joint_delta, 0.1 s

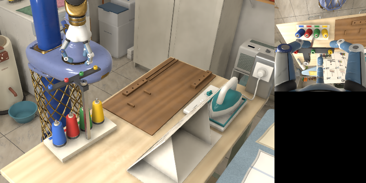R joints -6 17 -56 88 14 83 -103, 391 -266 334, 1 0 -100, 61 79 0, 57, tips 0 -36 139, 32 18 139, -32 19 140. Torso joints 593. Base. Camera 1143 -930 916, -47 65 -59, 79 61 4

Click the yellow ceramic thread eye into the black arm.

R549483489494485519444521t500488508i510506507m490505507 B500500500
